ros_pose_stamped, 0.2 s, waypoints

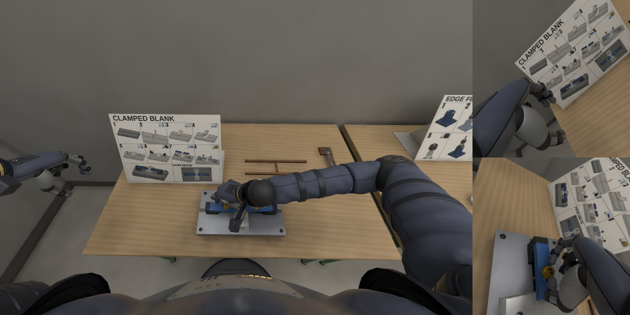R 352 31 84, -1 2 -100, 55 83 1, 8, tips 13 31 106, 23 64 109, 7 44 72, -10 41 63, -22 41 57. L 351 430 272, 0 0 -100, -98 18 0, 49, tips 15 -15 124, 24 -78 125, 6 -79 125, -10 -40 66, -21 -39 60. Base. Camera 123 0 680, 59 -1 -80, -1 -100 0
right_pose: {position: {x: 0.3517, y: 0.0309, z: 0.0842}, orientation: {x: -0.288, y: -0.958, z: -0.010, w: 0.008}}
right_gripper: {position: 0.0085}
right_thumb: {thumb_x: 0.0125, thumb_y: 0.0306, thumb_z: 0.1064}
right_index: {index_x: 0.0229, index_y: 0.0641, index_z: 0.1089}
right_middle: {middle_x: 0.0066, middle_y: 0.0441, middle_z: 0.0718}
right_ring: {ring_x: -0.0102, ring_y: 0.0413, ring_z: 0.0632}
right_little: {little_x: -0.0217, little_y: 0.0406, little_z: 0.0571}
left_pose: {position: {x: 0.3507, y: 0.4300, z: 0.2722}, orientation: {x: 0.642, y: -0.767, z: 0.002, w: 0.000}}
left_gripper: {position: 0.0488}
left_thumb: {thumb_x: 0.0149, thumb_y: -0.0145, thumb_z: 0.1244}
left_index: {index_x: 0.0235, index_y: -0.0782, index_z: 0.1254}
left_middle: {middle_x: 0.0064, middle_y: -0.0786, middle_z: 0.1251}
left_ring: {ring_x: -0.0097, ring_y: -0.0404, ring_z: 0.0661}
left_little: {little_x: -0.0214, little_y: -0.0388, little_z: 0.0595}
base: {forward: 0.0000, left: 0.0000, turn_left: 0.000}

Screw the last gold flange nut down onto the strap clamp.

right_pose: {position: {x: 0.3523, y: 0.0306, z: 0.0844}, orientation: {x: -0.288, y: -0.958, z: -0.010, w: 0.008}}
right_gripper: {position: 0.0031}
right_thumb: {thumb_x: 0.0055, thumb_y: 0.0342, thumb_z: 0.1064}
right_index: {index_x: 0.0290, index_y: 0.0584, index_z: 0.1084}
right_middle: {middle_x: 0.0065, middle_y: 0.0441, middle_z: 0.0719}
right_ring: {ring_x: -0.0102, ring_y: 0.0413, ring_z: 0.0630}
right_little: {little_x: -0.0212, little_y: 0.0406, little_z: 0.0567}
left_pose: {position: {x: 0.3513, y: 0.4294, z: 0.2722}, orientation: {x: 0.641, y: -0.768, z: 0.002, w: 0.001}}
left_gripper: {position: 0.0491}
left_thumb: {thumb_x: 0.0150, thumb_y: -0.0146, thumb_z: 0.1244}
left_index: {index_x: 0.0234, index_y: -0.0781, index_z: 0.1253}
left_middle: {middle_x: 0.0064, middle_y: -0.0784, middle_z: 0.1250}
left_ring: {ring_x: -0.0097, ring_y: -0.0406, ring_z: 0.0656}
left_little: {little_x: -0.0212, little_y: -0.0386, little_z: 0.0597}
base: {forward: 0.0001, left: 0.0000, turn_left: 0.000}
